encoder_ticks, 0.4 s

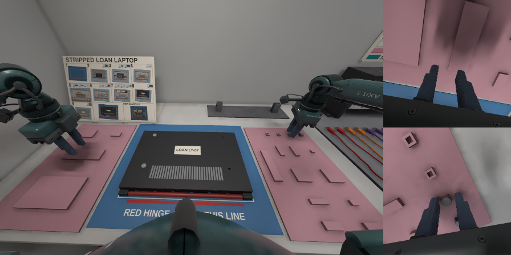R joints 110 62 -122 78 -77 79 -58, 496 -449 25, 0 1 -100, 94 -33 0, 25. L joints 107 75 -99 114 -82 95 -55, 392 351 90, 0 0 -100, 100 -7 0, 28. Torso joints 247. Base. Head -2 41. Camera 113 -3 401, 75 -3 -66, -4 -100 0
3305,2753,662,2939,1167,2945,1384,25,3270,2898,921,3339,1110,3133,1417,28,247,0,0,2048,2022,2517

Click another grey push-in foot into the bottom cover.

3305,2753,663,2939,1167,2946,1384,0,3270,2898,921,3339,1110,3133,1417,28,247,0,0,2048,2022,2517
